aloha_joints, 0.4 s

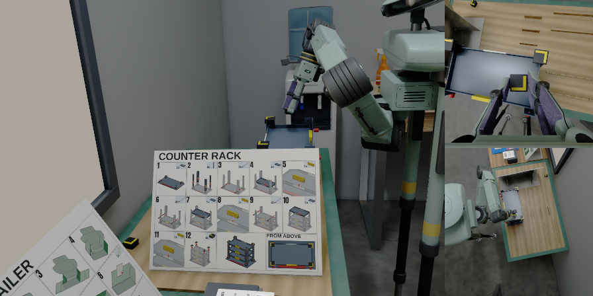R joints -67 121 38 130 56 107 -88, 504 -45 294, 38 17 -91, 17 -98 -11, 33. Torso joints 616. Base. Camera 458 1263 627, 20 -92 -33, -98 -19 -7
[-1.164, 2.120, 0.664, 2.276, 0.983, 1.864, -1.529, 0.27, 0.616, 0.000, 0.000, 0.000]

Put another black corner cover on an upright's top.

[-0.973, 2.157, 0.581, 2.380, 0.849, 1.908, -1.690, 0.00, 0.617, 0.000, 0.000, 0.000]
